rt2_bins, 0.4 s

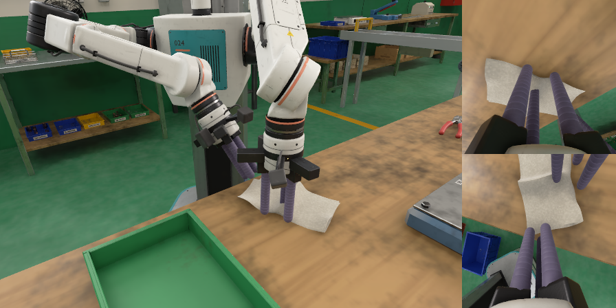R 567 234 850, 14 55 -82, 94 19 29, 15. L 670 304 836, 3 -1 -100, 18 -98 1, 37. Camera 1143 314 1198, -87 -18 -46, -19 98 -3

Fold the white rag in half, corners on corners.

0 129 75 158 128 128 128 201 124 128 138 112 83 109 151
